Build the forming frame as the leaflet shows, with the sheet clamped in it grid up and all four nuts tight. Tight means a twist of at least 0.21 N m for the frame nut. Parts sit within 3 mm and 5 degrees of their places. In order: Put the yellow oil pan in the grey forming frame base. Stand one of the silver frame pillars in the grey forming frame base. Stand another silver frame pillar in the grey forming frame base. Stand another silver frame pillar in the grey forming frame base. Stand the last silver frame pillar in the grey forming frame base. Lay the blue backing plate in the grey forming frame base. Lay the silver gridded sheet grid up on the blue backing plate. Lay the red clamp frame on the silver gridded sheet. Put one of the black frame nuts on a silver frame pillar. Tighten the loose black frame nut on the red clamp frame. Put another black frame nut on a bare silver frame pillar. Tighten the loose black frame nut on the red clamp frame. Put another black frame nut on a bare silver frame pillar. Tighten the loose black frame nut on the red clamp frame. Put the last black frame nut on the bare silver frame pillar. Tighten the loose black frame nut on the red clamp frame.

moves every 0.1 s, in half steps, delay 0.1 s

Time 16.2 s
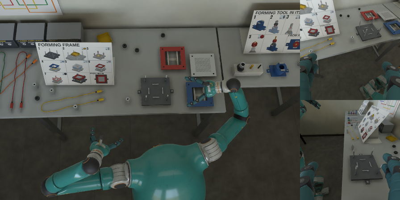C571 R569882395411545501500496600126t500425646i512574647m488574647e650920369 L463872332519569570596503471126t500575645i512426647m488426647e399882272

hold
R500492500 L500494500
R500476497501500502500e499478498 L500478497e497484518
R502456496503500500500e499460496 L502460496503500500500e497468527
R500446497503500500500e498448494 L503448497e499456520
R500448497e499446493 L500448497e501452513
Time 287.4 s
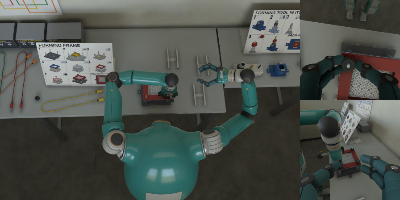C571 R584866412413546521521496598040t500471646i512528646m488528646e655904367 L543921404500600501401500484021t500518645i512480646m488481646e470871404

L500500500501430502500t500504500i500497500m500497500
L502500499501400502500
L503500497500388500500t500502500
L503500497500384500500t500502500m500499500
L502500499498382501500i500499500m500499500
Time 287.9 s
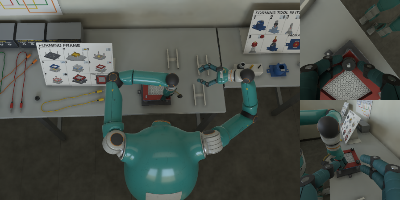C571 R583866412413546520521496598040t500471646i512528646m488528646e655904367 L543921404499600501443500418028t500523645i512477646m488478646e470871404

L502500499498384501500t500502500m500499500
L503500500501384502500
L503500500501384502500m500499500
L501500502501384502500
L501500502500384500500
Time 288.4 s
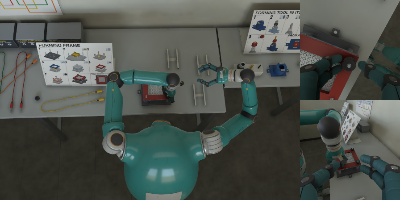C571 R584866412413546521521496598040t500471646i512528646m488528646e655904367 L544921404498600500548500412032t500525645i512476646m488476646e471870404

L501498502500384500500
L501500502501384502500
L501500502501384502500
L500500503500384500500
L500500503500384500500
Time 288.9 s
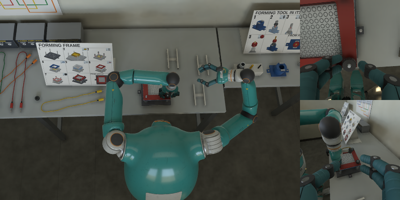C571 R584866412413546521521496598040t500471646i512528646m488528646e655904367 L544921404499600499600501503032t500525645i512476646m488476646e471870404

L500500503500384503500
L498500501500384503500
L498500501501382502500
L498500501501382502500
L497500500500384500500
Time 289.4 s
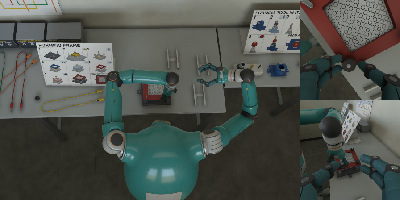C571 R584866412413546521521496598040t500471646i512528646m488528646e655904367 L544921405500600499542500591032t500525645i512476646m488476646e470869404

L497500500500384500500
L497500500501382502500
L497500500501384502500
L497500500500384500500
L499500498500384500500
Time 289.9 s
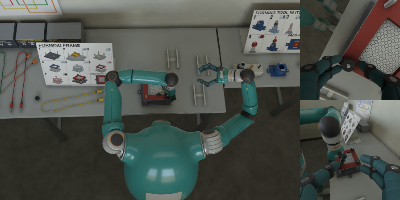C571 R584866412413546521521496598040t500471646i512528646m488528646e655904367 L543921405501600501439500579032t500525645i512476646m488476646e469868404

L500500497498392501500
L500500497498432501500
L500500500500476500500
hold
hold
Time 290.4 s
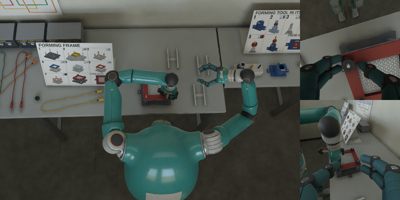C571 R583866412413546521521496598040t500471646i512528646m488528646e655904367 L543921404500600501404500528032t500525645i512476646m488476646e469867404

Lt500497500i500503500m500504500
L500500500500502500500t500489500i500511500m500511500
L500500500500504500500t500497500i500502500m500503500
L500500500500504500500t500499500
L498500501500508500500t500497499i500503499m500503499
L498500501500518500500t500490497i500509498m500509498
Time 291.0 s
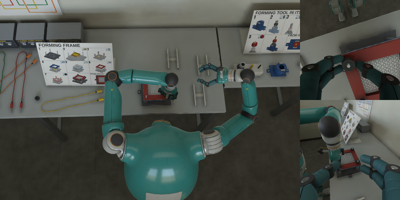C571 R584866412413546521521496598040t500471646i512528646m488528646e655904367 L543921404500600501405500530024t500520645i512479647m488480647e469867404

L500500500500556500500t500486495i500513496m500513496
L500500500500596500500t500486495i500513496m500513496
L501500502500614500500i500512496
L501500502499618498500
L501500502499620498500
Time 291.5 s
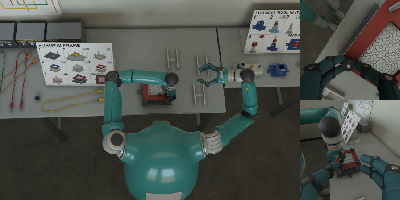C571 R584867412413546521521496598040t500471646i512528646m488528646e655904367 L544921405500600500450500587018t500517645i512482646m488482646e469868404

L500500500500620497500
L500500500502618499500
L500500500500618500500
L502500499500620500500
L500500500499620498500
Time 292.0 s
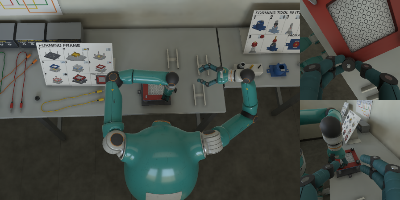C571 R584866412413546521521496598040t500471646i512528646m488528646e655904367 L544921405500600499556501583018t500517645i512482646m488482646e470869404

L499500498499618498500
L499500498502618499500
L499500498502618499500
L499500498499620498500
L499500498499620498500
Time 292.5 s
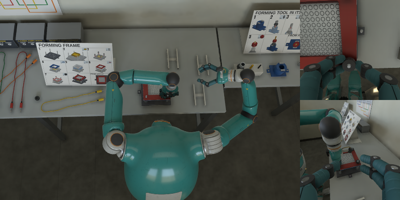C571 R584866412413546521521496598040t500471646i512528646m488528646e655904367 L544921404499600499599501485018t500518645i512483646m488483646e471870404

L499500498500618500500
L497500500502618499500
L497500500499620498500
L497500500499620498500
L497500500500618500500
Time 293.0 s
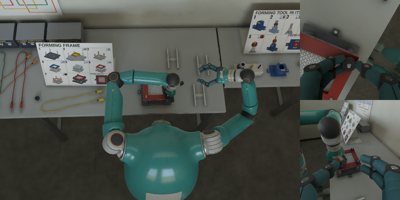C571 R584866412413546521521496598040t500471646i512528646m488528646e655904367 L544921404499600500529500404018t500518645i512483646m488483646e471871404

L496500501500618500500
L496500501499620498500
L496500501499618498500
L497500503499618498500
L497500503500618500500
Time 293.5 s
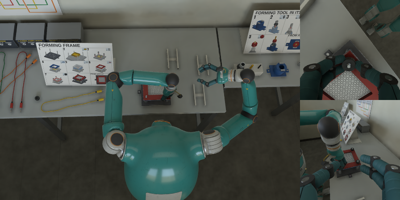C571 R584866412413546521521496598040t500471646i512528646m488528646e655904367 L543922404499600501427500432018t500517645i512482646m488483646e470871404

L497500503502610499500
L498500501500570500500
hold
L498500501500504500500
hold
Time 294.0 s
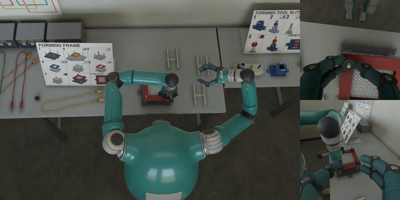C571 R584866412413546521521496598040t500471646i512528646m488528646e655904367 L543922404499600501401500490018t500517645i512482646m488483646e470872404

hold
L498500501500494500500t500490496i500508497m500508497
L499500498500488500500t500496499i500503499m500503499
L499500498500478500500t500501500i500499500m500499500
L500500500500464500500t500502500i500498500m500498500
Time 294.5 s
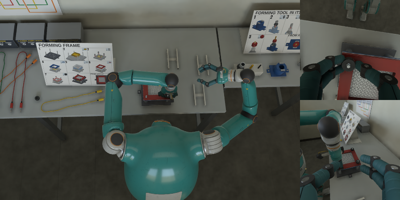C571 R584866412413546521521496598040t500471646i512528646m488528646e655904367 L543922404500600501401500484019t500518645i512481646m488482647e470872404

L500500500498432501500t500504500i500497500m500497500
L502500499498400501500t500504500i500496500m500497500
L502500499501386502500t500505500i500496500m500496500
L502500499501386502500i500498500m500497500
L503500497500386500500
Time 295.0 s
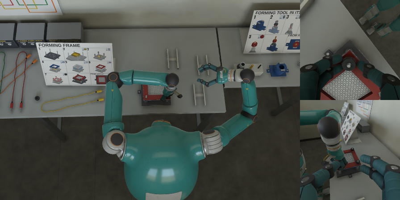C571 R583867412413546520521496598040t500471646i512528646m488528646e655904367 L543921404499600501443500418030t500523645i512476647m488477647e470871404

L503500497500384500500
L503500500501384502500
L501500502501384502500
L501500502500384500500e500490500
L501500502500386500500
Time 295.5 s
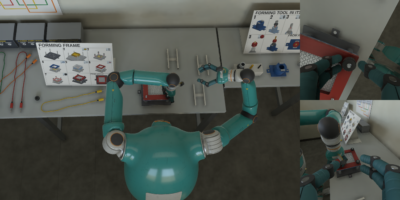C571 R584867412413546521521496598040t500471646i512528646m488528646e655904367 L544922404499600500547500411032t500525645i512476647m488476647e471871404

L501500502500386500500
L501500502500384500500
L500500503500384503500
L500500503500384503500
L501500502501386502500
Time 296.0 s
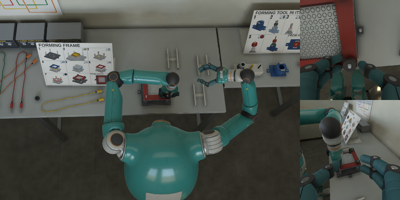C571 R583866412413546521521496598040t500471646i512528646m488528646e655904367 L544922404499600499600501500032t500525645i512476647m488476647e471869404

L500500503501386502500
L498500501500384500500
L498500501500384500500
L498500501500384500500
L497500500500384503500
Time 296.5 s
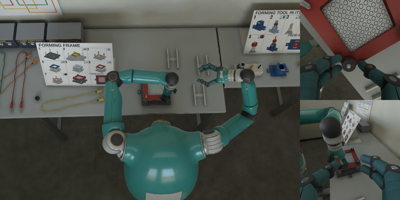C571 R583866412413546521521496598040t500471646i512528646m488528646e655904367 L544922405501600499546500589032t500525645i512476647m488476647e470868404

L497500500500384503500
L497500500501386502500
L497500500500386500500
L497500500500392500500
L500500500500432500500
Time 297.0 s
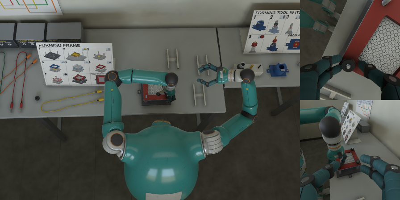C571 R583866412413546521521496598040t500471646i512528646m488528646e655904367 L543922405501600500443500582032t500525645i512476647m488476647e469867404

L500500500500476500500
L500500500
hold
Lt500496500i500504500m500505500
Li500505500
Lt500496500i500505500m500505500
Lt500496500i500505500m500501500
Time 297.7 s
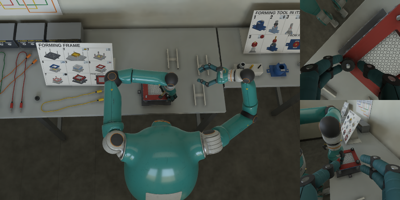C571 R583866412413546521521496598040t500471646i512528646m488528646e655904367 L543922405501600501428500570027t500522645i512479647m488478647e469867404

L500500500t500496501i500501500
Lt500496500i500500499
L500500500500502500500t500497499i500504499m500505499
L500500500500516500500t500488494i500513496m500513496
L500500500500536500500t500479490i500520493m500519493
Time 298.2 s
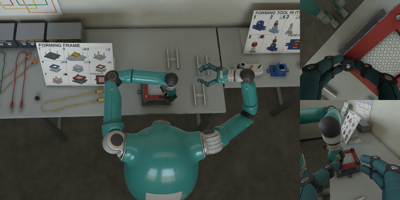C571 R583866412413546521521496598040t500471646i512528646m488528646e655904367 L543921405501600501430500571021t500518646i512480647m488480647e469867404

L501500502500568500500t500476488i500521492m500520492
L501500502500598500500m500520492
L501498502499612498500
L501498502499616498500
L503498500502616499500
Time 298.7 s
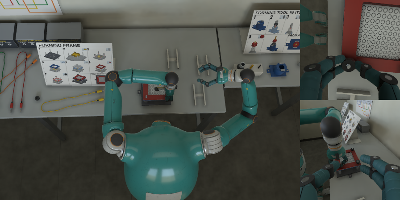C571 R584867412413546521521496598040t500471646i512528646m488528646e655904367 L544922405501600499502501600017t500517645i512483646m488482646e469868404

L502498499502616499500
L502498499499616498500
L502498499499616498500
L500498497500616497500
L499498498500616497500
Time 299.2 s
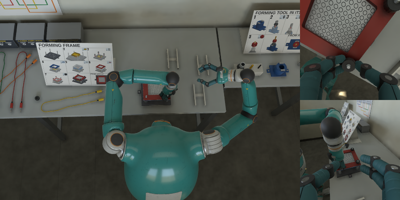C571 R584866412413546521521496598040t500471646i512528646m488528646e655904367 L544922405500600499590501544017t500517645i512483646m488482646e471869404

L497498500500616500500
L497498500500616500500
L497498503502616499500
L497498505500616497500
L498498507499616498500
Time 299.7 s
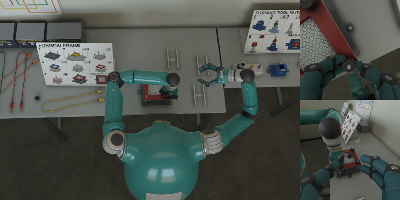C571 R584866412413546521521496598040t500471646i512528646m488528646e655904367 L544922404499600499580501440017t500517645i512484646m488483646e471870404

L499498508500616500500
L501498507502616499500
L502498506500614497500t500475488i500516493m500517493
L502498506500602497500
L501500504502588499500i500513495
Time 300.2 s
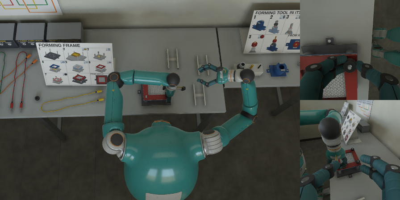C571 R583866411413546521521496598040t500471646i512528646m488528646e655904367 L545922404499600500486500401016t500519645i512488645m488483646e472871404

L498500504500574500500i500509497
L500500506500558500500
L501500504500534500500i500512496
hold
Li500507497m500519492
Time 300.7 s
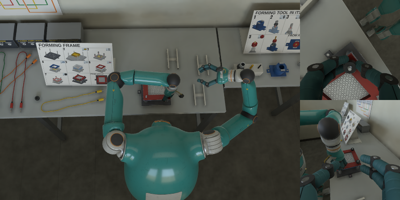C571 R584866411413546521521496598040t500471646i512528646m488528646e655904367 L545922403499600500438499421015t500518645i512490644m488483646e472871404

hold
Lt500481491i500505498m500514494
Lt500493498i500502500m500505499
L495500507502496499500t500501500i500499500m500499500
L494500505502484499500t500502500i500498500m500498500
L494500505501468502500t500503500i500497500m500497500
L494502502501452502500t500503500i500496500m500496500
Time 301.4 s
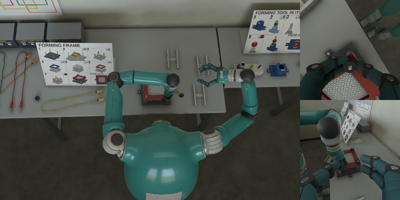C571 R584866412413546521521496598040t500471646i512528646m488528646e655904367 L545922404500600501445500417020t500521645i512488645m488481647e471871404

L493502501500440500500t500507500i500488501m500494500
L494502500500434500500t500505500i500487501
L499500498500440500500t500503500i500487501
L500500497500464500500i500495500
L502500499500486500500i500499500m500499500
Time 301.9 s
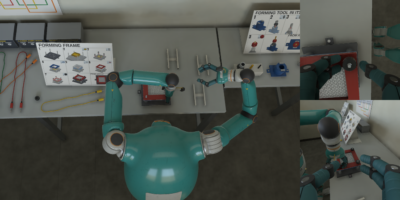C571 R583866412413546520521496598040t500471646i512528646m488528646e655904367 L544922404499600501494501400037t500527646i512472646m488475647e470871404

Li500502500
L500500500
Lt500495500i500503500m500504500
Li500505500m500505500
Lt500495500m500505500
Lt500495500i500504500m500505500
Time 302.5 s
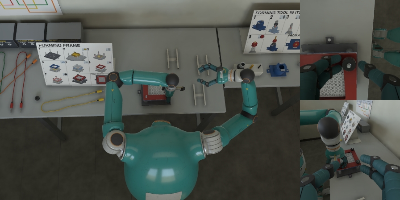C571 R583866412413546521521496598040t500471646i512528646m488528646e655904367 L544922404499600501497501400031t500524646i512475646m488477647e470871404

Lt500495500i500505500m500505500
Lt500495500m500505500
Lt500499500i500504500m500502500
Lt500495498i500503499m500504499
Lt500485494i500510497m500511496
Lt500476489i500517494m500518493
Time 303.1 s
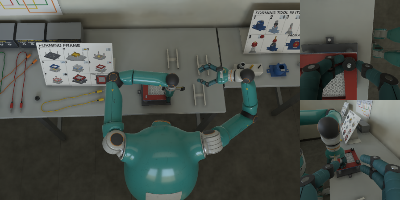C571 R583867412413546521521496598040t500471646i512528646m488528646e655904367 L544922404499600501497501400021t500519646i512481647m488482647e470871404

Lt500475488i500519493m500519492
L503498503500502500500t500475488i500520492m500519492
L505498506m500517493
L507498508500502500500
L508498509502506499500
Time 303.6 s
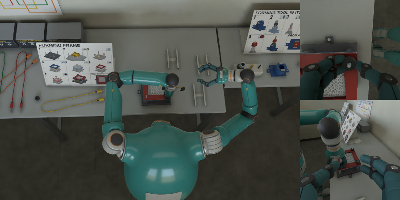C571 R583866412413546521521496598040t500471646i512528646m488528646e655904367 L543922404499600500495500400017t500517645i512482646m488485646e471871404

L509498508502518499500
L508498506502530499500
L510498505500538497500
L510498505500540497500m500514494
L511498504500542497500
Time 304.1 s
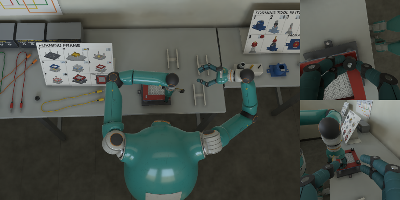C571 R583866412413546521521496598040t500471646i512528646m488528646e655904367 L543922404499600500472500404016t500518645i512482646m488487645e471871404

L510498502502544499500
L507498502502542499500t500474487i500515494
L507498502502540499500
L507498502500526497500
L507498502499512498500
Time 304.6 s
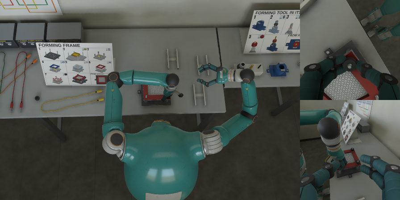C571 R583866412413546521521496598040t500471646i512528646m488528646e655904367 L544922404499600501441500420017t500518645i512484646m488486646e471871404

hold
hold
L507498502502502499500t500480491i500512496m500511496
Lt500493498i500504499m500504499
Lt500501500i500499500m500499500
Lt500502500i500498500m500498500
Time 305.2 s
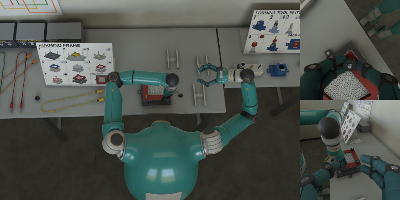C571 R583866412413546521521496598040t500471646i512528646m488528646e655904367 L544922404499600501439500421018t500519646i512484646m488485646e471871404

Lt500502500i500496500m500497500
L503500500t500502499i500495500m500496500
Lt500510499i500487501m500486500
Lt500514499i500487501m500485500
Lt500510499
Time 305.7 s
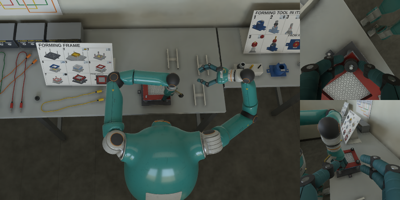C571 R584866412413546521521496598040t500471646i512528646m488528646e655904367 L545922404500600501438501421030t500526646i512478646m488479646e471871404

Lt500504500i500494500
Lt500499500
hold
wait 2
L500496500
L500474500
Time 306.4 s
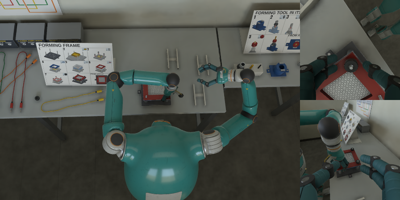C571 R583866412413546521521496598040t500471646i512528646m488528646e655904367 L545922404500600501438501421050t500534645i512467647m488467646e471871404

L493452501500496500500
L460456500500482500500
L425472502500466500500
L403488502500456500500
L399498500500454500500
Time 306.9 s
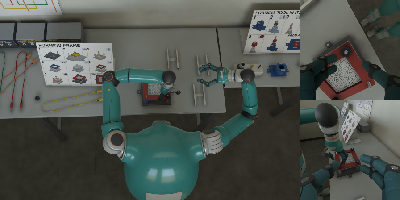C571 R584867412413545521521496598040t500471646i512528646m488528646e655904367 L536913404500600501449501414050t500534645i512467647m488467646e463866404

L399502500498454501500
L401504501498452501500e403492465
L401504501498452501500
L401502501501454502500
L401504501501454502500
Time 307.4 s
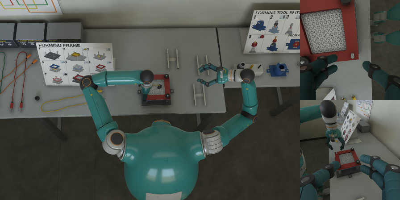C571 R584866412413545521521496598040t500471646i512528646m488528646e655904367 L509913404500600501492501400050t500534645i512467647m488467646e436865395

L402504500498454501500
L401504499498454501500
L401502501500452500500
L401502501500452500500
L401504501500454500500e439478415
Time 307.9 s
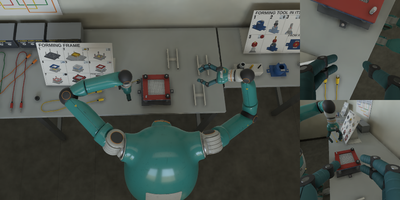C571 R584866412413545521521496598040t500471646i512528646m488528646e655904367 L481914404500600501536501407050t500534645i512467647m488467646e412864377

L402506500500454500500e449474414
L402506500498454501500e458476418
L401506501500452500500e466474418
L403510502500452500500
L402508503500454500500
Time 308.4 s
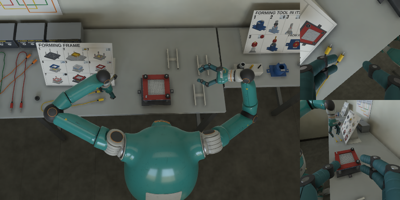C571 R583867412413546520521497598040t500471646i512528646m488528646e655904367 L453915404500600501573501432050t500534645i512467647m488467646e399857353

L401512501500454500500
L401510501500454500500
L401512501500454500500
L402514503500452500500
L403514502501452502500
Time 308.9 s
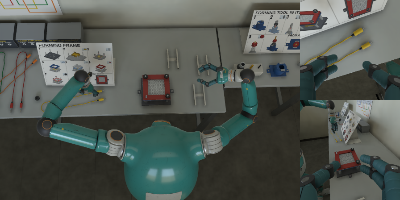C571 R584866412413546521521496598040t500471646i512528646m488528646e655904367 L425918404500600501595500470050t500534645i512467647m488467646e395851336

L401514501500454503500
L401514501500454500500
L401516501500452500500
L401516501500452500500
L402516503500454500500
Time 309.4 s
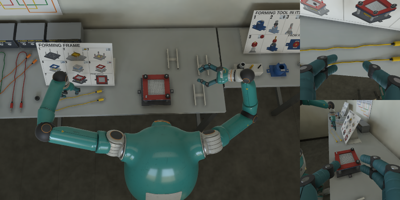C571 R583866412413546521521496598040t500471646i512528646m488528646e655904367 L398922404500600501599500515050t500534645i512467647m488467646e395849331

L400516504501454502500
L399518503500454503500
L399516503500454500500
L402516503500454500500
L402518503498454501500e503530540
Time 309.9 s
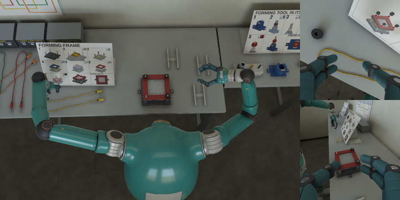C571 R584866412413546521521496598040t500471646i512528646m488528646e655904367 L370926404500600501583500556050t500534645i512467647m488467646e395854335

L406518502500456503500
L419516504501462502500
L450526501500476500500
L480528501
L496516501500498503500
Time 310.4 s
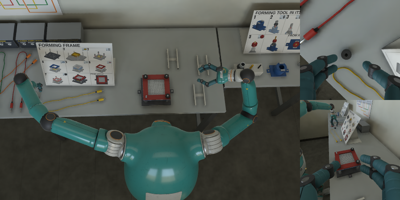C571 R583867412413546521521496598040t500471646i512528646m488528646e655904367 L348931404500600501557499582050t500534645i512467647m488467646e396864347

L500504500
hold
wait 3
L501500502
hold
hold
